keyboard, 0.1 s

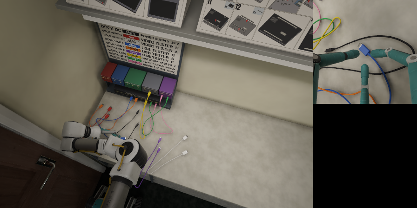R -234 1051 321, 57 82 11, -80 58 -16, 24, tips 0 -19 200, 16 10 200, -16 9 199. Base. Camera 1097, 1 88 47, 100 -1 0

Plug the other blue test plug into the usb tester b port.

> d5 f6 w1 e1
